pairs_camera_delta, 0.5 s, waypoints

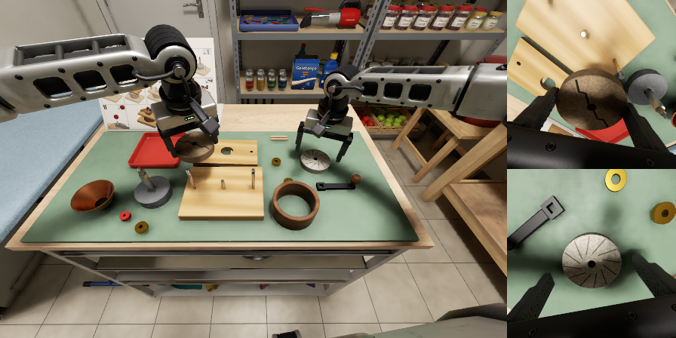R 192 -51 587, 0 66 75, -93 -28 24, 110. L -139 -58 467, -9 52 85, -88 36 -31, 89. Base. Head -8 49. Camera 472, 0 -65 -76

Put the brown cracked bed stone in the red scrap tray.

R: rotation rx=+0.1 ry=+0.1 rz=+0.0 | L: position x=-139 y=-34 z=+117 rotation rx=+0.6 ry=-9.6 rz=-10.3 grip=-10
